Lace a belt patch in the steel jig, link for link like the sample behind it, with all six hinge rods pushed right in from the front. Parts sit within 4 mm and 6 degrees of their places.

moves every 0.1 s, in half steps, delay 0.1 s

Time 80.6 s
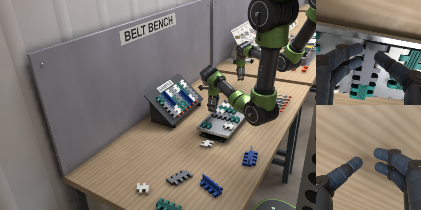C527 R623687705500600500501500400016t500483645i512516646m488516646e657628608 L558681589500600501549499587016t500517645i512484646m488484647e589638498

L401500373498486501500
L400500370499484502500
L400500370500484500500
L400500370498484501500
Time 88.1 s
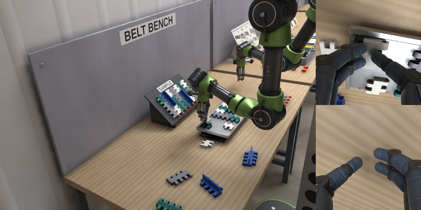C527 R623687705501600500501500400016t500483645i512516646m488516646e657628608 L544677568500600498551501586006t500512646i512489647m488490647e593638493

L556504564504510499500
L532512537
L514516516
L505514505
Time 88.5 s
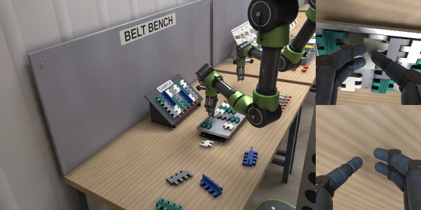C527 R623687705501600500501500400016t500483645i512516646m488516646e657628608 L556678583500600499557501582006t500512646i512489647m488490647e590638496

hold
hold
L501500498
hold
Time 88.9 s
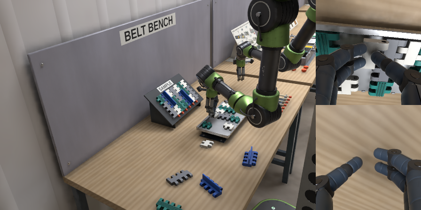C527 R623687705501600500501500400016t500483645i512516646m488516646e657628608 L557680584500600500557500582006t500512646i512489647m488490647e590638496

hold
hold
hold
L499498496
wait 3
L499502496500502500500
L499506496
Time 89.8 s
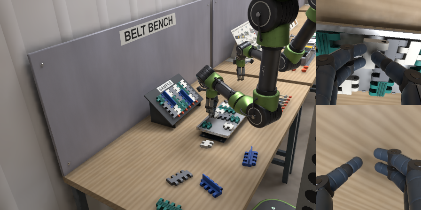C527 R623687705501600500501500400016t500483645i512516646m488516646e657628608 L556680584500600500557500582006t500512646i512489647m488490647e590638496

L499512496
L501516498500502500500
L501518498
L501518498
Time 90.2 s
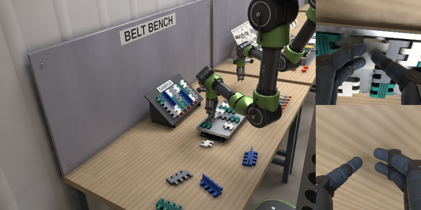C527 R623687705501600500501500400016t500483645i512516646m488516646e657628608 L556681583500600500558500581006t500512646i512489647m488490647e590638496

L501516498
L501514498
L501512498
L501510498
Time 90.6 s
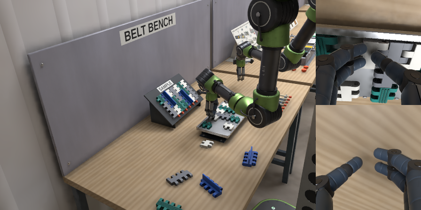C527 R623687705501600500501500400016t500483645i512516646m488516646e657628608 L556684583500600500559500581006t500512646i512489647m488490647e591638496

Lt500488494i500510496m500510495
L501504496t500495498i500503498m500503498
Lt500501500i500498500m500498500
Lt500502500i500497500m500497500
Lm500497500
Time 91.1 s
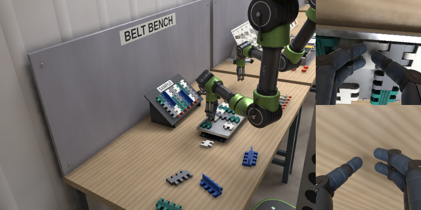C527 R623687705501600500501500400016t500483645i512516646m488516646e657628608 L556686583500600500559500581006t500513645i512489646m488489647e591638495

Lm500497500
hold
Lt500502501m500499500
Lm500501500
Lt500503501m500501500
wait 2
L501496498
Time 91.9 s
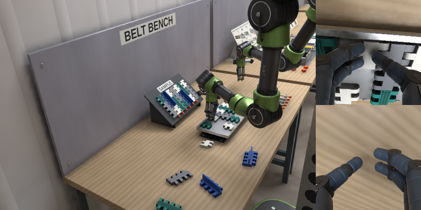C527 R623687705501600500501500400016t500483645i512516646m488516646e657628608 L556686583500600500559500581010t500514645i512487647m488487646e591638495

L501488498
L501472498t500503501
L501460498t500500501
L501460498t500499500
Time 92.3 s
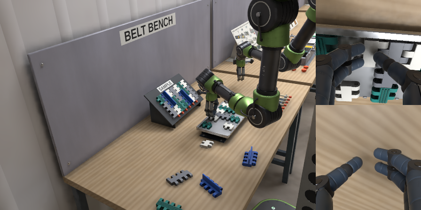C527 R623687705501600500501500400016t500483645i512516646m488516646e657628608 L556683583500600500559500581012t500516646i512487647m488487646e591638496

L501468498t500498499
hold
hold
hold
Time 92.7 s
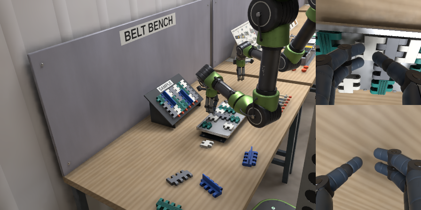C527 R623687705501600500501500400016t500483645i512516646m488516646e657628608 L556679583500600500559500581010t500514645i512487647m488487646e590638496

hold
B499500501
B493503505
B481508515
B467514525
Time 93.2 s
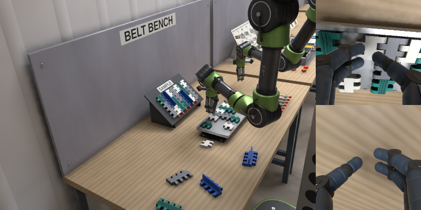C527 R623687705501600500501500400016t500483645i512516646m488516646e657628607 L556679583500600500559500581010t500514645i512487647m488487646e591638495

B456518534
B448521540
B444522543
B445522542
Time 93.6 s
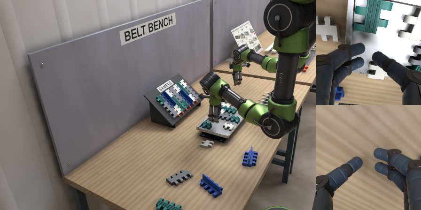C527 R611687683500600500511500401016t500483645i512516646m488516646e655629589 L557678555500600500550500586010t500514645i512487647m488487646e600638472

B450521539
B457518534
B468513526
B481507515
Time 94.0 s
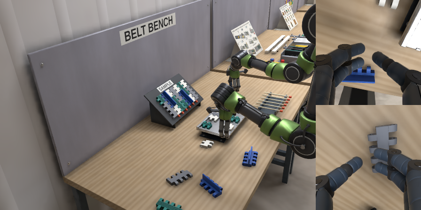C527 R601686658500600501521501402016t500483645i512516646m488516646e654628569 L561678525500600500541500591010t500514645i512487647m488487646e613638445

hold
hold
hold
hold
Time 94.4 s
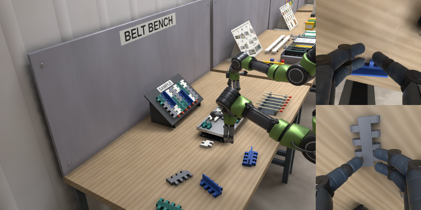C527 R598687650500600501525501403016t500483645i512516646m488516646e654628564 L563678515500600500537500593010t500514645i512487647m488487646e616638440

hold
hold
hold
hold
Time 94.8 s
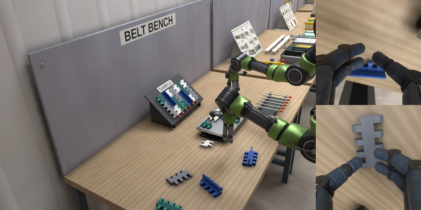C527 R598687650500600500525500403016t500483645i512516646m488516646e655628564 L563678516500600500537500593010t500514645i512487647m488487646e617638439

hold
hold
hold
hold
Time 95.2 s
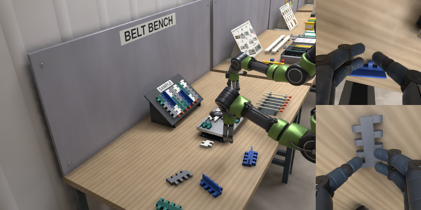C527 R598687650501600500525500403016t500483645i512516646m488516646e654628564 L563679516500600500537500593010t500514645i512487647m488487646e616638440

R503502497 L496498491t500503500i500497500m500497500
R503508495 L488498484
R503522495 L465500466500502500500i500498500
R505532495 L442500444500504500500
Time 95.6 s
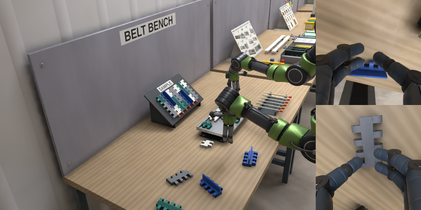C527 R598687650500600500525500403016t500483645i512516646m488516646e654628564 L562678515500600500537500593014t500516645i512485647m488485646e617638439

R503536495 L418500419500506500500
R503532497 L402498402500508500500
R501528496 L392498391499508502500
R501522498t500504500i500497500m500497500 L387498388499508502500
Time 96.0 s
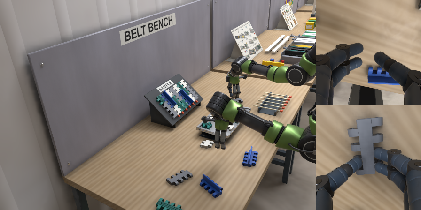C527 R599693650501600500525500403016t500483645i512516646m488516646e655628564 L551679504501600500540499592016t500517645i512484647m488484646e614638441

R501518498t500505500i500496500m500496500 L385500385499508502500
R502512499 L385500385
Rt500505500i500496500m500496500 L385498385499504504500
Rt500505500i500496500m500496500 L385498385500502508500
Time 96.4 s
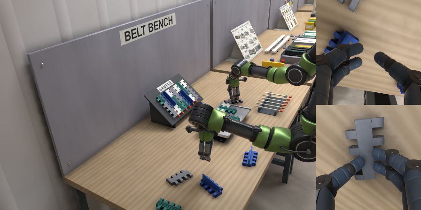C527 R599697650500600500525500403009t500487645i512513646m488513646e654628564 L532679486500600501544499590016t500517645i512484647m488484646e605638443

Rt500505500i500496500m500496500 L383498385501500513500
Rt500503498i500498499m500498499 L383502385500498515500
Rt500509495i500494497m500494497 L383512387499500512500
Rt500515492i500489495m500489495 L384528389497504505500
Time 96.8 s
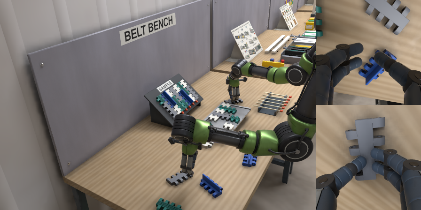C527 R599697650500600501525501403006t500489646i512512647m488512647e655628564 L516679470496600502545500590016t500517645i512484647m488484646e593635442

R501500498t500516492i500488495m500488495 L396548398495512497500
L412562411495516488500
R501492498 L441556435497516489500
R502482494499504502500 L466540458498512491500
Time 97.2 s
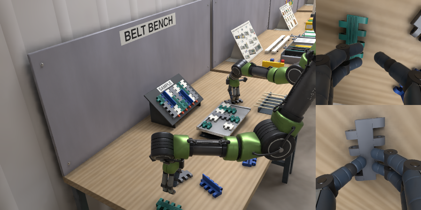C527 R599697650500600500525500403006t500489645i512512647m488512646e655628564 L495686451496600501549501587016t500517645i512484647m488484646e576629438

R501458480499512502500 L485520479
R499434456499526502500
R496414420500546500500
R491406386500564500500
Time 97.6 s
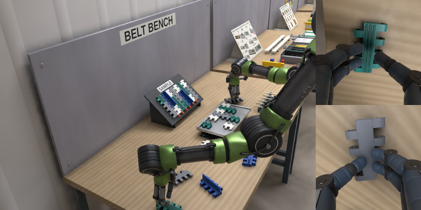C527 R598692647500600500520500402006t500489645i512512647m488512647e656629561 L491691445500600500553500585016t500517645i512484647m488484646e567624436

R488412358500578500500
R486424348500586500500
R488448350500586500500
R490472363498580499500
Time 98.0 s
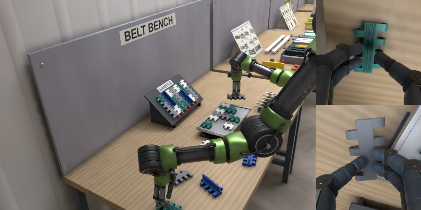C527 R596678627499600501481500402006t500489645i512512647m488512647e657633551 L491691445500600500553500585016t500517645i512484647m488484646e567624436

R493500393499562498500
R496520427499544498500
R499530458
R501530480498512499500
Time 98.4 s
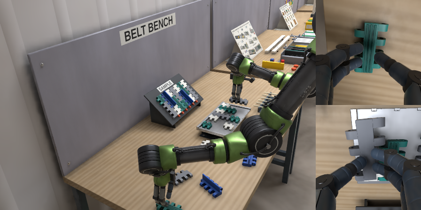C527 R595675608500600501446501416006t500489645i512512647m488512647e657634545 L491691445500600500553500585016t500517645i512484647m488484646e567624436

R502520492
hold
hold
hold
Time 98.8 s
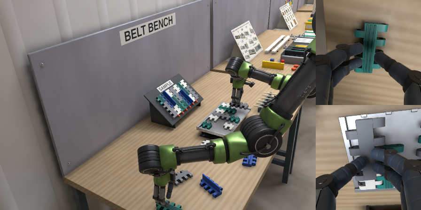C527 R595679605500600501442501419006t500489645i512512647m488512647e657634544 L491691445500600500553500585016t500517645i512484647m488484646e567624436

hold
hold
R504500501 L504498501
R503500503
hold
L504496501
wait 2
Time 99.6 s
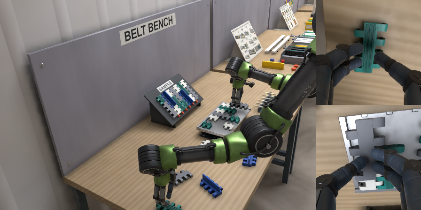C527 R595680605500600500442500419006t500489645i512512647m488512647e657634545 L491691445500600500553500585016t500517645i512484647m488484646e567624436

hold
R504502501 L504504501500498500500
R504504501500502500500 L504512499
R504508501 L504520499499498498500
R504512501 L504524499
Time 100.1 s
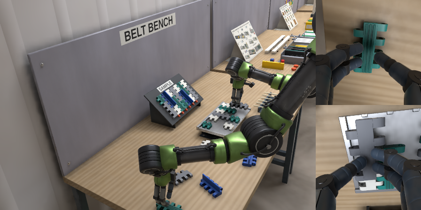C527 R595680605500600500442500419006t500489645i512512647m488512647e657634545 L491692446500600500553500585016t500517645i512484647m488484646e568625436

R502516501 L502524499
R502518501 L502522499t500497500i500504500m500504500
R502518501 L502516499t500496500i500505500m500505500
R502516501 L502510501t500496500i500505500
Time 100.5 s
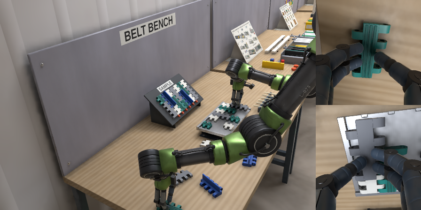C527 R595682606500600500441500419006t500489645i512512647m488512647e657634545 L491695445501600500552500585016t500517645i512484647m488484646e566624436

R504512499 Lt500496500i500505500m500505500
R504510499 L504504501t500501500i500505500m500505500
Rt500511495i500491496m500491496 Li500506500m500505500
R500504500t500503498i500497498m500497498 Li500506500m500501500
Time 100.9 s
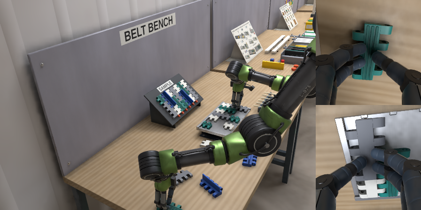C527 R595685606500600500441500419006t500489645i512512647m488512647e657634544 L491697445501600500552500585008t500514646i512489647m488490647e566624436

Rt500498500i500500499m500500499 Lt500496499i500502499m500502499
Rt500497501i500501500m500501500 Lt500492497i500505497m500505498
Rt500497501 Lt500491497i500506497
Lt500491497m500506498
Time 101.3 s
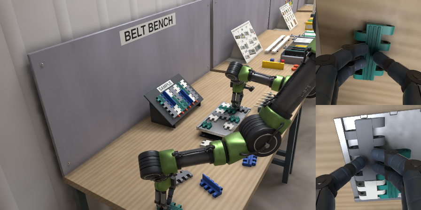C527 R595686606500600500441500419008t500487645i512512646m488512646e657634544 L491697445501600500552500585006t500514645i512491646m488491647e566624436

Li500507497m500507497
Lt500490496
R502494501 L504500501t500489496i500508497m500508497
R504488501 L505494503
R510470509500502500500 L512476516501498502500t500488495i500510496m500510496
R523448523500508500500 L522448533501496504500
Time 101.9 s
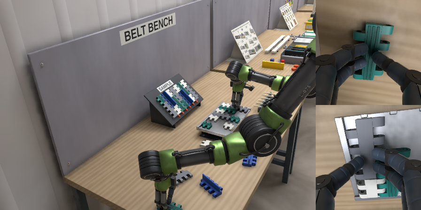C527 R595685606500600500441500419010t500486646i512513647m488513647e657634544 L491697445501600500552500585006t500514645i512491647m488491647e566624436

R541440542500514500500t500497500i500503500m500503500 L540424560502494509500t500487494i500511495m500511495
R557446560499520502500 L561410592503492513500t500486494i500512495m500512495
R560462563498520499500 L577414615503492511500t500485493i500513494m500513494
R548478552498518499500 L586430630503496505500
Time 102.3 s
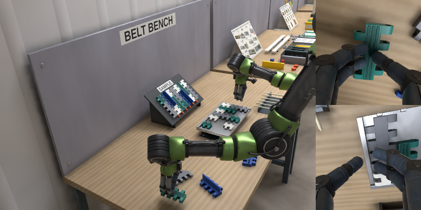C527 R600677611500600500436500423014t500484646i512515647m488515647e658634546 L496687453497600500550501587006t500514645i512491647m488491647e576629439

R531490533 L591454635502504499500
R516498517 L591476635500510492500
L591490635499512489500
L591496633499510489500
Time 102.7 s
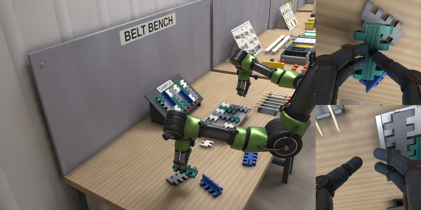C527 R606674618500600499430500428016t500483646i512516647m488516647e658633549 L511678478496600501551502586006t500514645i512491647m488491647e588634444

L591498635500508492500
L591498635
L591498635501504498500
L589498635
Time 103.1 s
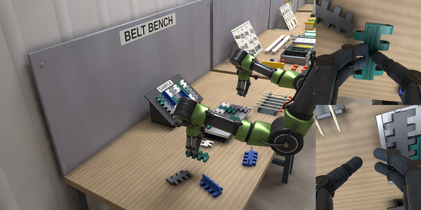C527 R606674618500600500430500428016t500483646i512516647m488516647e658633549 L525678500500600500554500584006t500514645i512491647m488491647e593635449

L589498635
L589498635502502499500
L589500635
L589500635
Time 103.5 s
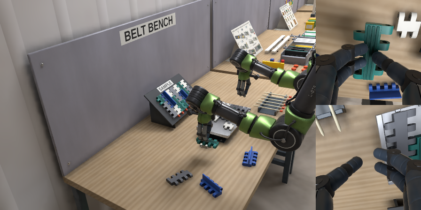C527 R606674618500600500430500428016t500483646i512516647m488516647e658633549 L539678522500600499555501583006t500514645i512491647m488491647e597635454

L589498635502502501500
L589498635
L589498635502502501500
L589498635502502501500
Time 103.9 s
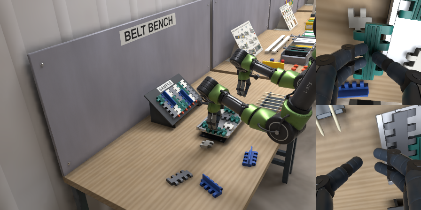C527 R606674618500600500430500428016t500483646i512516647m488516647e658633549 L552678541500600499556501583006t500514645i512491647m488491647e597634462

L585498632
L579498624502502501500
L568498603
L549500573
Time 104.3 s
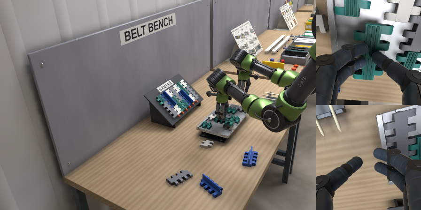C527 R606674618500600500430500428016t500483646i512516647m488516647e658633549 L567678565500600499557501582006t500514645i512491647m488491647e598630474

L532506544
L515512521
L507516506
hold
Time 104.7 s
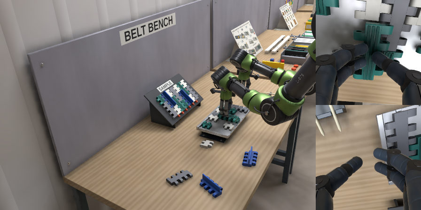C527 R606674618500600499430500428016t500483646i512516647m488516647e658633549 L572679573500600499557501582006t500514645i512491647m488491647e598627480

hold
L501500498502502501500
hold
hold
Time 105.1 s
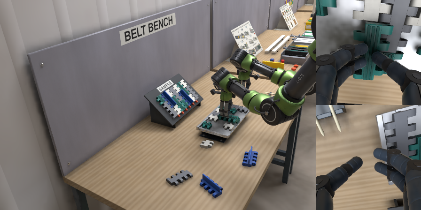C527 R606674618500600499430500428016t500483646i512516647m488516647e658633549 L572681573500600500558500582006t500514645i512491647m488491647e598627480

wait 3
R499498496 L499498498
L499498496
R499496496
R499496496
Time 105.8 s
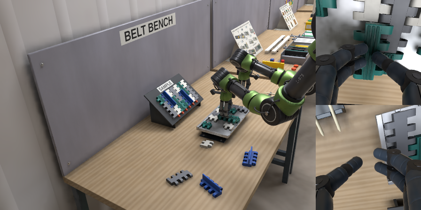C527 R606674618500600499430500428016t500483646i512516647m488516647e658633549 L572681573500600500558500582006t500514645i512491647m488491647e598627480

hold
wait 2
L499498496
L498498493
L498498493501498498500
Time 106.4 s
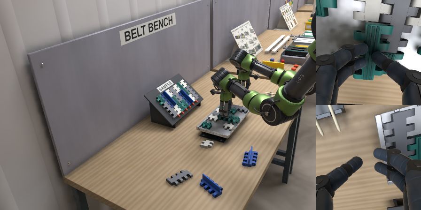C527 R606674618500600499430500428016t500483646i512516647m488516647e658633549 L572681573500600500558500582006t500514645i512491647m488491647e598627480

hold
L499502496
L501508496500500500500
L501514496
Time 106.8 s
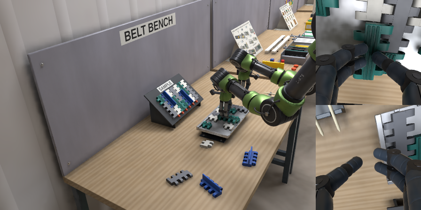C527 R606674618500600499430500428016t500483646i512516647m488516647e658633549 L571680572500600500557500582006t500514645i512491647m488491647e598627479

L501516498
L501518498
L501516498
L501512498
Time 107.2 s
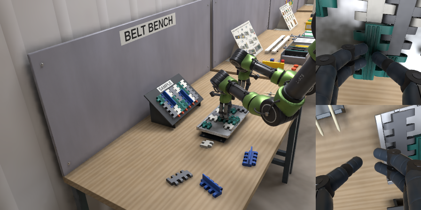C527 R606674618500600499430500428016t500483646i512516647m488516647e658633549 L571683572500600500557500582006t500514645i512491647m488491647e598627479

L501508498
L501506498t500488496i500509496m500509496
Lt500495498i500502498m500502498
Lt500500501i500497499m500497499
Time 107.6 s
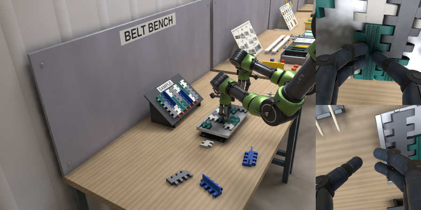C527 R606674618500600499430500428016t500483646i512516647m488516647e658633549 L571685572500600500557500582006t500514645i512491647m488491647e598627479

Li500496500m500496500
Lt500501500
Lt500501500
hold
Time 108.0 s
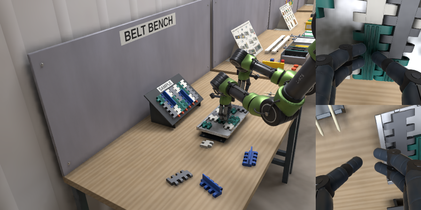C527 R606674618500600499430500428016t500483646i512516647m488516647e658633549 L571685573500600500557500582009t500514645i512487647m488487647e598627479

hold
R497490503 L501490496
R491478512 L498480493t500501501
R472454534502502501500 L489472480500494500500
R457428555 L474472464500486500500t500503500i500497500m500497500
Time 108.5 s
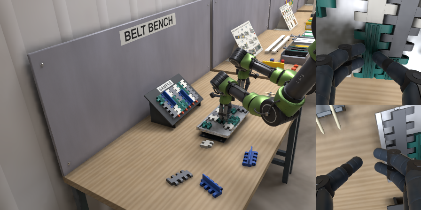C527 R605673619500600499431500428016t500483646i512516647m488516647e657633550 L571684572500600500557500582010t500514646i512487647m488487647e598627479

R444410570 L451478433500474500500
R442406572 L430488405500464500500
R454424556 L413494382500456500500
R470446536 L406498370500450500500
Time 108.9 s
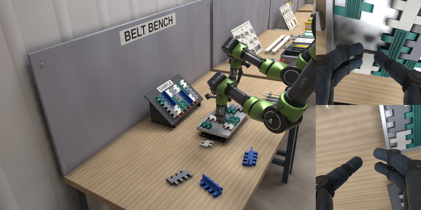C527 R596659630500600500430500429016t500483646i512516647m488516647e647627560 L563681562500600500545499589016t500517646i512484647m488484647e598630472

R485470517 L401498364498448499500
R494484507 L401498364498446499500
L399498364498448501500
L399500364499448502500
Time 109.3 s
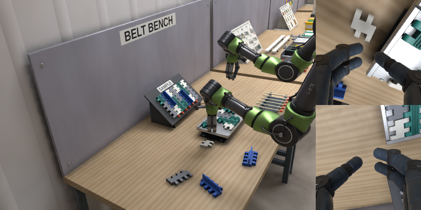C527 R593654634500600500430500429016t500483646i512516647m488516647e642623565 L547681540501600500517499599016t500517646i512484647m488484647e600635459

L399500364499448502500
L399500366499446502500
L399498364498446501500
L401500364498446501500
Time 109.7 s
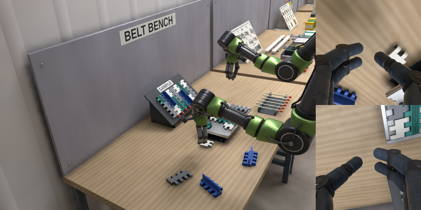C527 R593654634500600500430500429016t500483646i512516647m488516647e642623565 L532681521501600501491499600016t500517646i512484647m488484647e602636451

L399506364498448501500
L401514366498448501500
L406534376498452499500
R501498498 L419552392500458500500
